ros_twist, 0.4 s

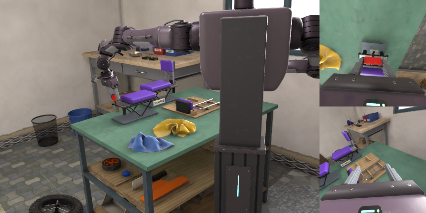R 605 118 248, 81 43 -40, 40 -90 -15, 74. L 412 698 161, 20 -14 -97, 56 83 0, 53. Base. Camera -1076 -5 630, 91 27 -32, 27 -96 -5

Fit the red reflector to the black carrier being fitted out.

right_twist: {linear: {x: 0.000, y: 0.000, z: 0.000}, angular: {x: 0.00, y: 0.00, z: 0.00}}
right_gripper: {position: 0.074}
left_twist: {linear: {x: -0.001, y: 0.003, z: -0.004}, angular: {x: 0.00, y: 0.00, z: 0.00}}
left_gripper: {position: 0.041}
cmd_vel: {linear: {x: 0.000, y: 0.000}, angular: {z: 0.000}}
